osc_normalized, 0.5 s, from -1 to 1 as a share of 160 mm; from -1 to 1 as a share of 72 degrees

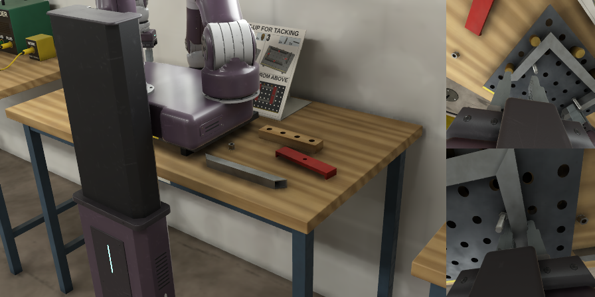R 324 150 930, 0 0 -100, 0 -100 0, 25. L 340 417 1030, 0 1 -100, 50 -87 0, 33. Base. Camera -872 -970 1603, 68 59 -44, 64 -77 -5

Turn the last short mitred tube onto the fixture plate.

[0.000, 0.003, -0.032, 0.002, 0.001, -0.001, 1.00, 0.000, 0.000, 0.000, 0.000, 0.000, 0.000, 0.30, 0.000, 0.000, 0.000]
